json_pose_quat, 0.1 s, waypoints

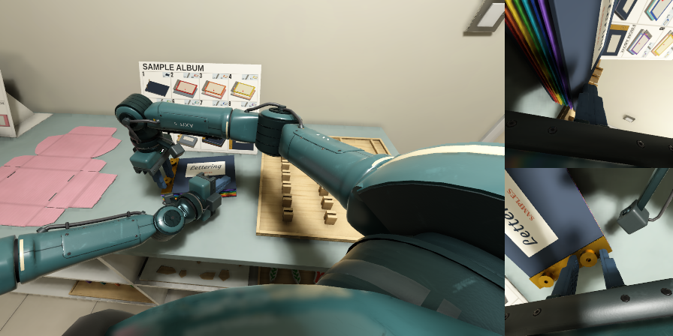R 557 -80 64, 0 0 -100, -67 75 0, 32. L 463 -218 51, 38 -88 -27, 16 -23 96, 0. Base. Head -36 44. Camera 95 -48 486, 58 -42 -69, -59 -81 0
{"right": {"position": [0.557, -0.080, 0.064], "rotation": [0.001, -0.356, 0.935, -0.002], "gripper": 0.032}, "left": {"position": [0.463, -0.218, 0.051], "rotation": [0.594, 0.776, 0.182, 0.107], "gripper": 0.000}, "base": [0.000, 0.000, 0.000], "head": [-0.627, 0.768]}

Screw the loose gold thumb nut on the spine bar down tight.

{"right": {"position": [0.557, -0.080, 0.063], "rotation": [-0.001, -0.564, 0.826, 0.002], "gripper": 0.033}, "left": {"position": [0.463, -0.218, 0.049], "rotation": [0.591, 0.778, 0.185, 0.107]}, "head": [-0.613, 0.765]}
